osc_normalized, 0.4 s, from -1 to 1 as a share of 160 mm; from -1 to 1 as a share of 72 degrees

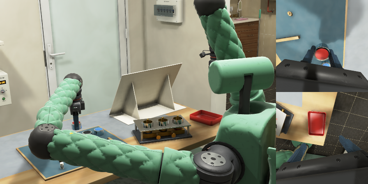R 399 -558 214, 0 0 -100, 9 -100 0, 110. L 842 36 88, 0 0 -100, 74 -68 0, 46. Camera -335 1214 737, 55 -79 -29, -83 -56 -3

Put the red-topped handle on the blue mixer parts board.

[0.000, 0.002, 0.001, 0.000, 0.000, 0.000, -1.00, 0.023, 0.023, -0.254, 0.000, 0.000, 0.000, 0.34]
